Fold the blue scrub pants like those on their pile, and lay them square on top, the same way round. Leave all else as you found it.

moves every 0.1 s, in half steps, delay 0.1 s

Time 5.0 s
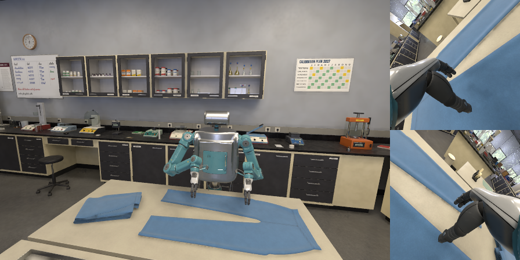C510 R503661542500600500482500402081t515499624i521594625m504595625e453644604 L595670539500600505514495599081t515501624i521406625m504405625e636656612

R458506459t500512500i500489500m500488500 L535502447497492500500t500488500i500512500m500512500
R453506456498502501500t500505500i500498500m500499500 L537502443498492501500t500495500i500502500m500502500
R450506453t500513500i500492500m500497500 L539500439497492500500t500486500i500508500m500504500
R448508450t500504500i500497500m500496500 L542500437497490500500t500496500i500503500m500504500
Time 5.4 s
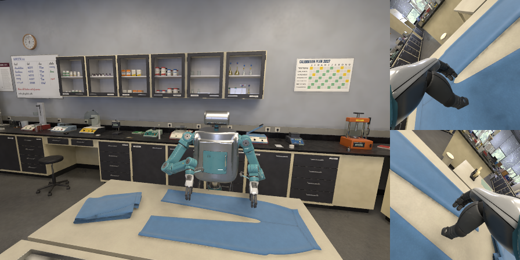C510 R494663533500600500482500402063t515509624i521586625m504588625e449641604 L603670527500600504509496600062t515491624i521415626m504413625e637655605

R445508449t500507500i500495500m500496500 L542500434497490500500t500493500i500506500m500504500
R444508448t501516498i500489499m500491499 L544500433497490500500t501485498i500512499m500508499
R442506446497502500500t500498500i500500499m500498500 L545502431497490500500t500502500i500499500m500501500
R441508445i500502500 L545502428497490500500i500497500
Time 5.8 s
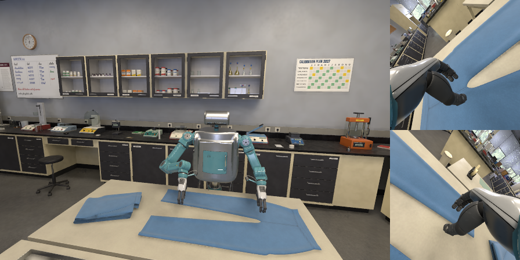C510 R482664522500600500481500402041t516522624i521576625m504580625e446638603 L612671513500600503501497600040t516478624i521425625m504420625e638653596

R442508446e487478487 L545500428497490500500
R441508445e489478483 L545500428497490500500
R441508445 L545500428496490498500
R441508445 L547502430496490498500
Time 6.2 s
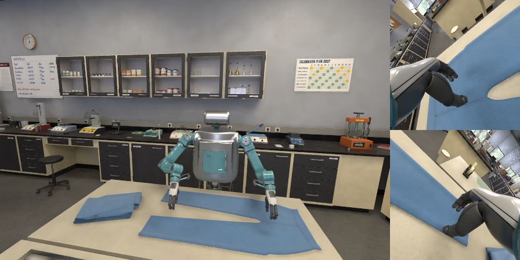C510 R469666510500600500481500402055t515512624i521582625m504582625e444634599 L622671497500600501494499600054t515488624i521419625m504418625e638649586

R441506445 L545500431497490500500
R444508448497502500500 L544500433497490500500
R446508448 L544500433497490500500
R448508450 L540502435496490498500
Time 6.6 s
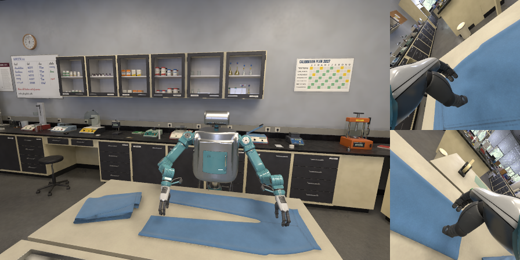C510 R457668499500600499480499402055t515512624i521582625m504582625e445630593 L631671483500600500487500599054t515488624i521419625m504418625e637643576

R450506453498500501500 L540502438496490498500
R453506456 L537502443497492500500
R454506458 L535500444497492500500
R458506459 L532500450497492500500
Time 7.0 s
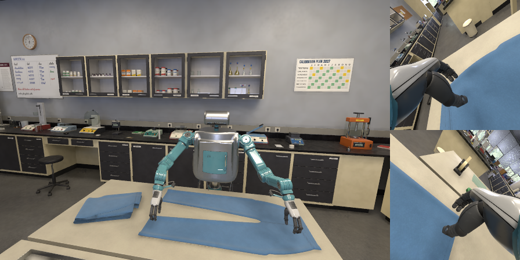C510 R447669489500600499480499402055t515512624i521582625m504582625e449624586 L639671470500600499480501598054t515488624i521419625m504418625e635636566

R463504463498502501500 L530500454499494498500
R468504469 L526500459499494498500
R472504474 L521500465
R482502484498500501500 L512500480
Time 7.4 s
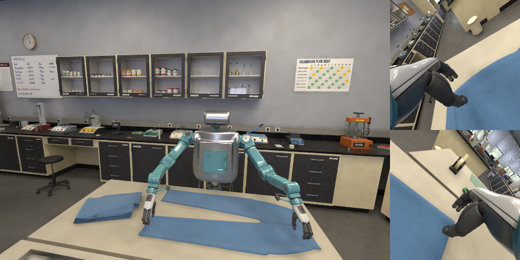C510 R440670482500600498480498402055t515512624i521582625m504582625e454617578 L645671461500600498476502597054t515488624i521419625m504418625e633627558

hold
L500500500
hold
hold
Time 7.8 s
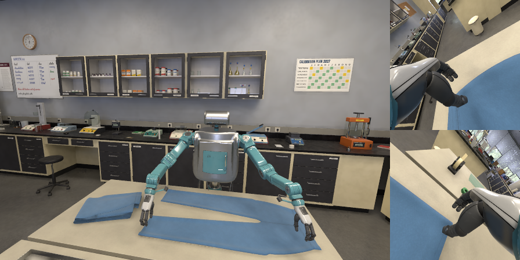C510 R439670481499600498480498402055t515512624i521582625m504582625e455616577 L645671460500600498476502597054t515488624i521419625m504418625e632626557

R500508500 L500506500
R500520500e504532499 L500520500e497524500
R500532500e507556499 L500534500e497544500
R500536500e506564501 L499536498500498500500e499550498
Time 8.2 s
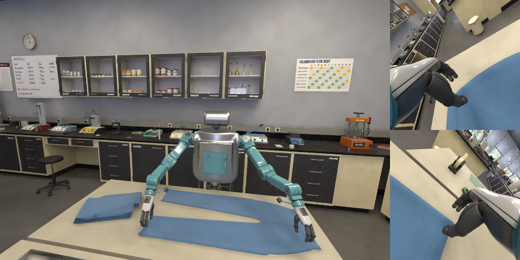C510 R439673482500600498480498402055t515512624i521582625m504582625e455618577 L645674461500600498476502597054t515488624i521419625m504418625e632628557

R499518498e507544499 L500518497e500532500
Re507522499 Le500514500
L501498502
hold
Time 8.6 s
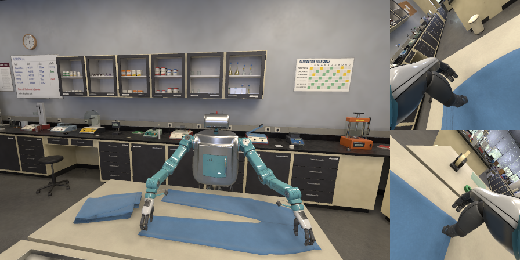C510 R439676481499600498480498402055t515512624i521582625m504582625e456628577 L645678460501600498476502597054t515488624i521419625m504418625e632635557

R500500500
hold
R500500500
R500508500 L500506500
R500514500 L500512500
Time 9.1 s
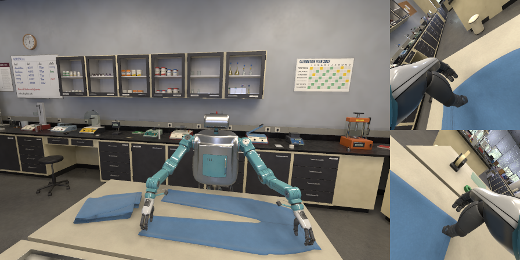C510 R439677481499600498480498402055t515512624i521582625m504582625e457628577 L645678460501600498476502597054t515488624i521419625m504418625e632635557

R500520500 L499518498
R499524498 L500522497
R499526498 L500522497500502500500
R499528498 L502524499
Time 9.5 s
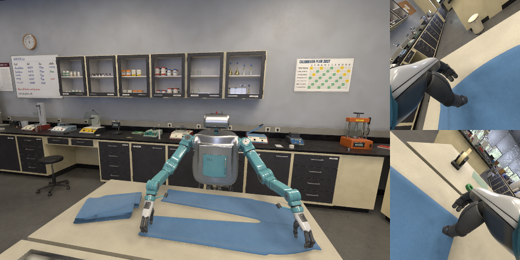C510 R439681481499600498480498402055t515512624i521582625m504582625e458628576 L645682460500600498476502597054t515488624i521419625m504418625e631635556

R497528500 L502524499
R497526500 L502524499
R499522498 L500520500
R502518499 L500516500
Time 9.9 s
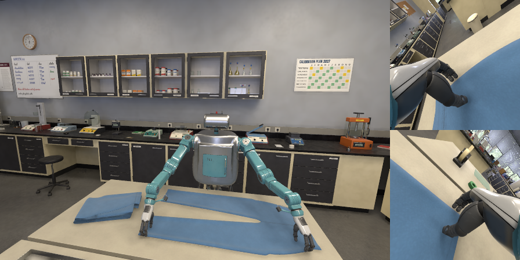C510 R438686481499600498480498402055t515512624i521582625m504582625e459627575 L646687460500600498476502597054t515488624i521419625m504418625e631635556

R500510500 L500510500
hold
L500504500
hold
hold
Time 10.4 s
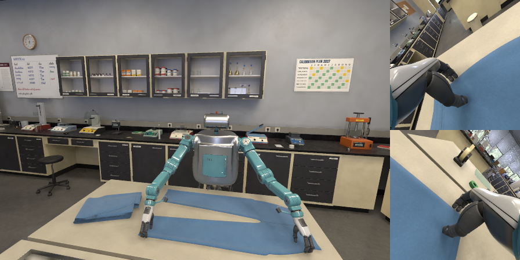C510 R438688481499600498480498402055t515512624i521582625m504582625e460626574 L646688460500600498476502597055t515488624i521419625m504418625e630635555

R500506500 L500506500
R500508500 L500508500t500501500
R500510500 L500510500
R500512500
L500512500t499500500
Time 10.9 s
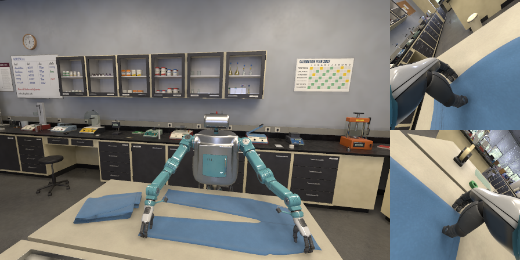C510 R438688481499600498480498402055t515511624i521582625m504582625e461625573 L646688460500600498476502597055t515488624i521419625m504418625e630634555

hold
R498512501500500500500 L500512500502500499500
hold
L500510500500500500500
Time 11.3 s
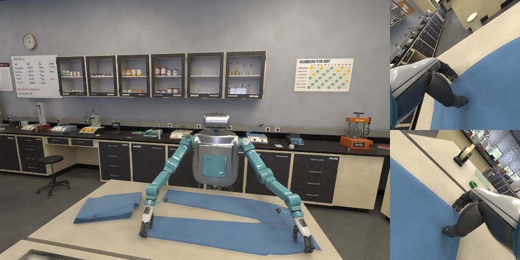C510 R438688481500600498480498402055t515511624i521582625m504582625e461625573 L646688460500600498476502597055t515489624i521419625m504418625e630634555

R501512502
hold
Lt500499501
Rt500506500i500495500m500495500 L500510503t500495500i500505500m500505500
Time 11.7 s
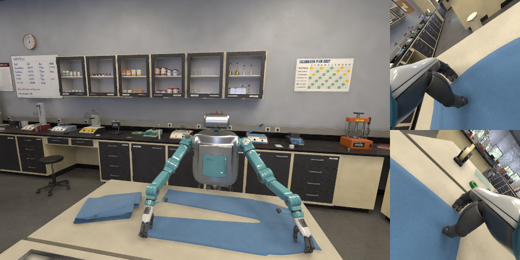C510 R438688481500600498480498402055t515511624i521582625m504582625e461625573 L646688459500600499476501597055t515489624i521419625m504418625e630633554

R501512504
R501510507i500495500m500495500 L499510506i500505500m500505500
R499510506t501505500i500495500m500495500 L499510506t500495500i500505500m500505500
R499510506t501504500i500495500m500495500 L499510506t500495500i500505500m500505500
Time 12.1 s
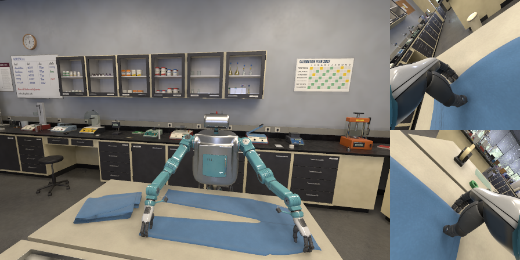C510 R438688482500600498480498402047t515515624i521577625m504577625e460627575 L645688460500600499476501597048t515486624i521423625m504423625e630635556

R499510506t500504500i500495500m500495500 L499510506i500505500m500505500
R501510507t500504500i500495500m500495500 L499510506t500496500i500505500m500505500
Rt500504500i500495500m500495500 L499510506t500496500i500505500m500505500
R501510507t500504500i500495500m500495500 L499510506t500496500i500505500m500505500
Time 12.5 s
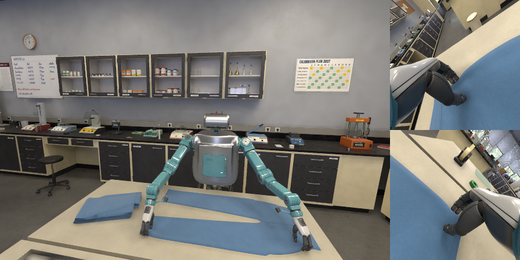C510 R439688483500600498480498402039t515517624i521571625m504571625e459629576 L645688461500600498476502597039t515483624i521429625m504428625e630636557

Rt500504501i500495500m500495500 L499510506t500496500i500506500m500505500
R501510507t500504501i500495500m500495500 L498510507i500506500m500505500
R501510507t500504500i500495500m500495500 L499508506t500496501i500506500m500505500
R501510507t500506500i500494500m500494500 L499508506t500497501i500506500m500505500
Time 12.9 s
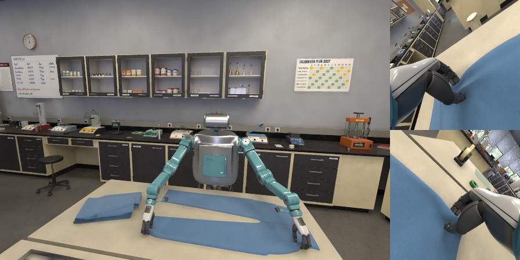C510 R439688483500600498480498402029t515521625i521565626m504566626e458631578 L645688462500600498476502597029t515479624i521435626m504434626e631637558

R501510507t500506500i500494500m500494500 L499508506t500496501i500506500m500506500
R501510507i500494500m500494500 L501510507t500495500i500506500m500506500
Rt500505500i500494500m500494500 L501510507t500494500i500507500m500506500
R501510504t500506500i500494500m500494500 L498510507t500494500i500507500m500506500
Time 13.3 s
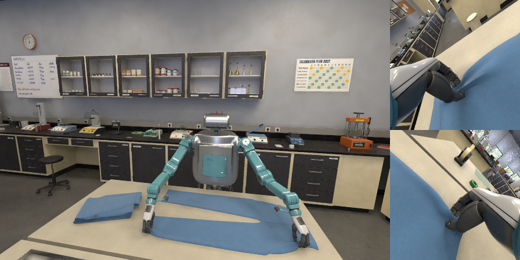C510 R439688485500600498480498402016t515527625i521558626m504558626e458633580 L645688463500600498476502597017t515474625i521442626m504441626e631639560

R501510507t500506500i500493500m500494500 L499510506t500494500i500507500m500506500
R501510507t500507499i500493499m500494499 L499510506t500494499i500508498m500506499
R501510507t500507499i500492498m500494499 L499510506t500493500i500507498m500506500
Rt500507499m500494499 L499510506t500493499m500506499
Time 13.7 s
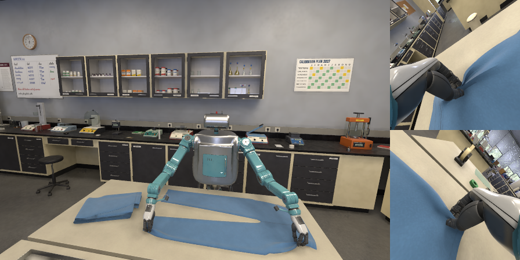C510 R439688486500600498480497402007t515531625i521553626m504553626e457634581 L644688464500600498476502597007t515469625i521449626m504447626e632640560

Rt501506499m500498499 Lt501496499m500501499
Rt502517495i498488495m500495497 Lt502485496i499510496m500506497
Rt503527489i497481491m501491495 Lt503475491i497517492m500509495
Rt503530487i497479490m501490495 Lt504468487i496521490m501512494
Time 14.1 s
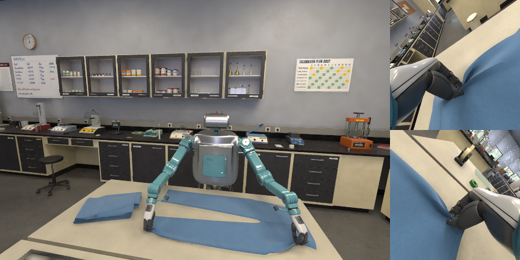C510 R439688486500600498480498402001t515534625i521550625m504549625e457635581 L644688465500600498476502597002t515468625i522451625m504449626e632641561

hold
hold
Rt503530487
Ri497479489m500490494
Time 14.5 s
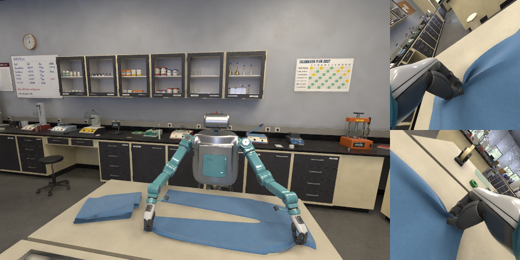C510 R439688486500600497480497402000t515534624i522549625m505549625e457635581 L644688465500600498476502597001t515467625i522452625m507451625e632641561

hold
hold
R500510503m497490495
R500508503 L501508502
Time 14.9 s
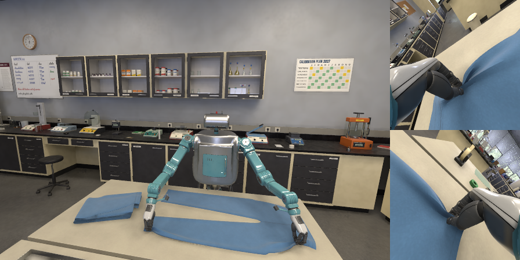C510 R439688486500600497480497402000t515534624i521549625m508548625e457635581 L644688465500600498476502597000t515467625i522452625m507451625e632641561

R500500503 L501502502
R499490506 L500494503
R499480506 L501486504500502500500
R499474506 L502480506
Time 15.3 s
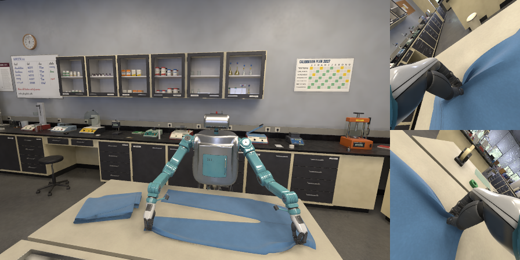C510 R439686487499600498480498402000t515534624i521549625m507548626e456636583 L644686465500600498477502597000t515467625i522452625m507451625e632641562

R501470507 L502476506499502498500
R502468509 L502476506
R500466510 L502474506500502500500
R501466512 L502472509498504501500
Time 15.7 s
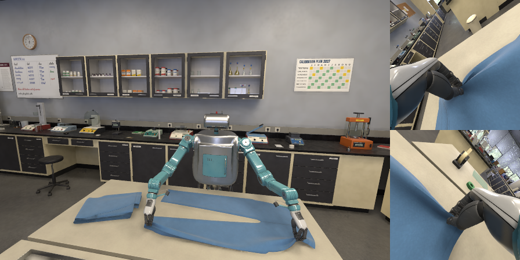C510 R440679488499600498479498402000t515534624i521549625m507548626e454636585 L645681467501600498478502598000t515467625i522452625m507451625e634642563

R503466513499500498500 L503472510
R502466516 L504472512500502500500
R502464519498500501500 L503470513499504498500
R505464522498500501500 L504470515497506500500
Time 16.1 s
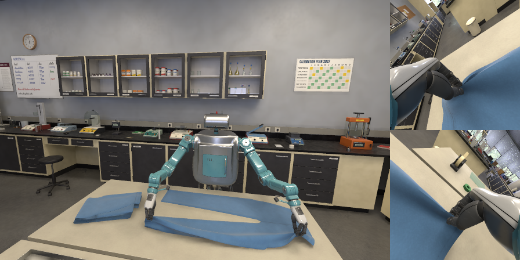C510 R440672492499600496479496402000t515534624i521549625m507548626e451637588 L645675469501600497480503598000t515467625i522452625m507451625e636642565

R504464528497500500500 L504470518497506500500
R505462532496498501500 L505468522497508500500
R506462536 L504468525497508500500
R505462539497500500500 L507470528496508501500
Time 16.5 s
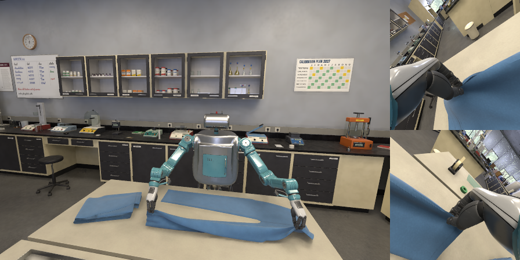C510 R442664498499600494480494402000t515534624i521549625m507548626e447640593 L646669473501600494486506599000t516467625i522452625m507451625e640644569

R507466541496500501500 L508470529496508501500
R508468542 L505472529497508500500
R506472543497498500500 L504476530497508500500
R508476542497498500500 L506478531496508498500
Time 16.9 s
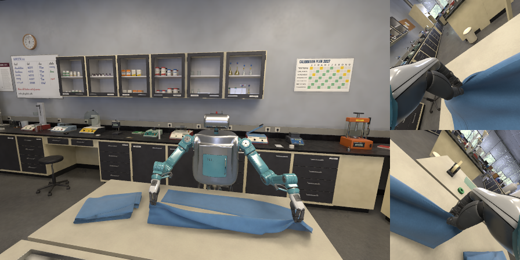C510 R443657506498600491480491402000t515534624i521549625m507548626e445642598 L647663478501600491491509599000t516467625i522452625m507451625e643645573

R508480542496498501500 L506480531494508499500
R507482541496500501500 L506482531496510501500
R505484539496500501500 L506486531496510501500
R507486538496498501500 L506486531496510501500
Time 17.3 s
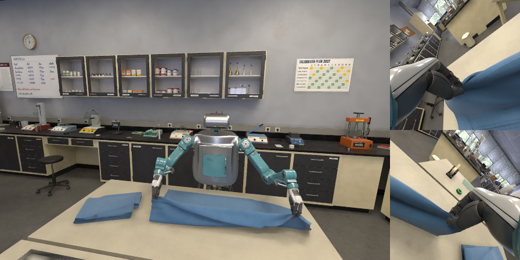C510 R444653514497599488481487403000t515534624i521549625m507548626e442644606 L648659485500599488497512599000t516467625i522452625m507451625e647646578

R506488536494498499500 L506488531496508501500
R504488538 L508488529496508501500
R506490536497500500500 L507490528494508499500
R506492533496500501500 L505492526496508498500
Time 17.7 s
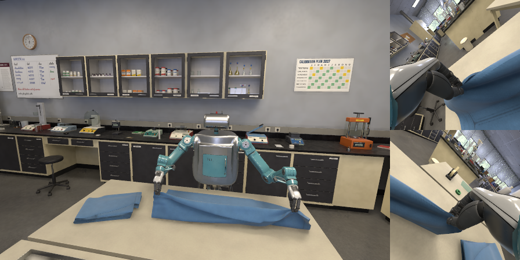C510 R446650523497599484482483403000t515534624i521549625m507548626e439646614 L649656492499599483504517598000t516467625i522452625m507451625e651648586

R505494529496498501500 L505494526497508500500
R504494528 L506494523498506501500
R504496528498500501500 L505496522497506500500
R503498523498500501500 L504496518497504500500
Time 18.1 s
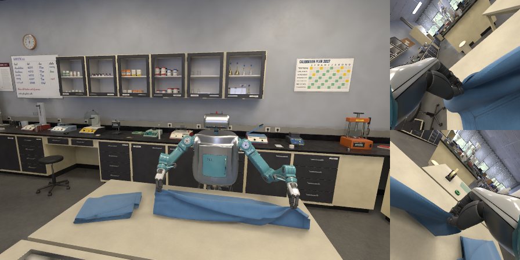C510 R447649529497598481483481403000t515534624i521549625m507548626e438647620 L650655497499598481509519598000t516467625i522452625m507451625e653649591

L503498510498502501500
R500500503
hold
L500500500
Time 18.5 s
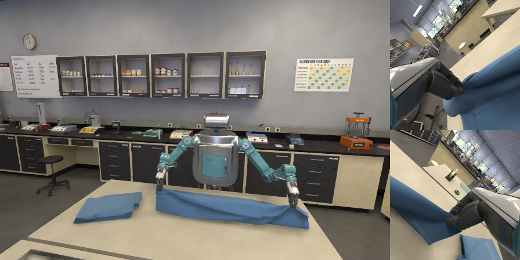C510 R447649530497598481483480403000t515534624i521549625m507548626e438647622 L650655498498598480510520598000t516467625i522452625m507451625e653649592

hold
hold
hold
hold
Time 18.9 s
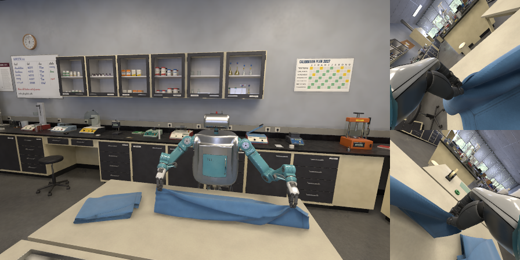C510 R447649530497598481483480403000t515534624i521549625m507548626e438647622 L650655498498598480510520598000t516467625i522452625m507451625e653649592

hold
hold
hold
hold
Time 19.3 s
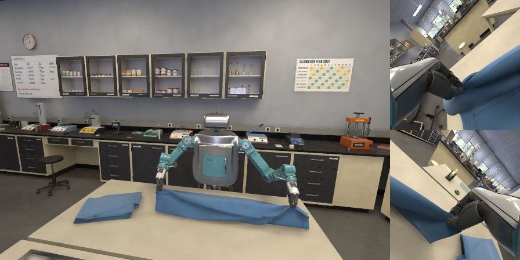C510 R447649530497598481483480403000t515534624i521549625m507548626e438647622 L650655498498598480510520598000t516467625i522452625m507451625e653649592

hold
hold
hold
hold
